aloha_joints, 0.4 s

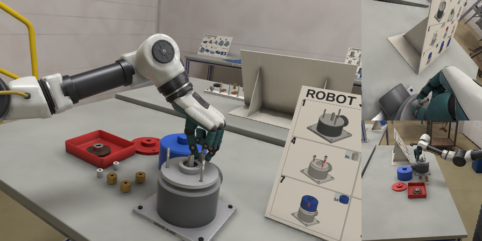R joints 54 33 50 -5 -78 43, 565 -624 119, 0 0 -100, 42 -91 0, 3, tips 16 34 125, 16 59 126, 6 44 66, -10 42 59, -22 41 54. Torso joints 337. Base. Camera 80 -902 387, 77 54 -33, 60 -80 8
[0.943, 0.579, 0.873, -0.085, -1.359, 0.756, 0.03, 0.016, 0.034, 0.125, 0.016, 0.059, 0.126, 0.006, 0.044, 0.066, -0.010, 0.042, 0.059, -0.022, 0.041, 0.054, 0.337, 0.000, 0.000, 0.000]

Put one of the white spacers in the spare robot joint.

[0.939, 0.578, 0.868, -0.085, -1.351, 0.758, 0.00, 0.016, 0.040, 0.123, 0.016, 0.054, 0.124, 0.006, 0.044, 0.068, -0.010, 0.041, 0.061, -0.021, 0.040, 0.056, 0.337, 0.000, 0.000, 0.000]
